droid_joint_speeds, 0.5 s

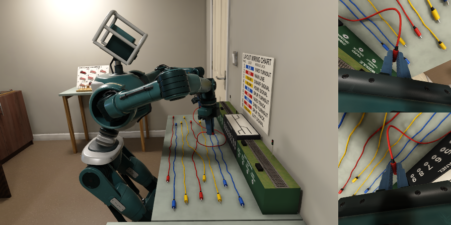R joints 114 33 -111 107 -75 74 -75, 440 -109 121, 7 4 -100, 59 81 7, 11. L joints 105 68 -99 110 -85 87 -102, 435 317 120, 8 -4 -100, -59 80 -8, 11. Torso joints 307. Base. Camera 324 -1049 508, -7 95 -30, 100 5 -5

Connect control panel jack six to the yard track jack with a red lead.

[-0.17, -0.35, 0.04, -0.32, 0.04, 0.01, -0.68, 1.00, -0.12, -0.29, -0.04, -0.12, -0.02, -0.05, -0.54, 1.00, -0.003, 0.000, 0.000, 0.000]
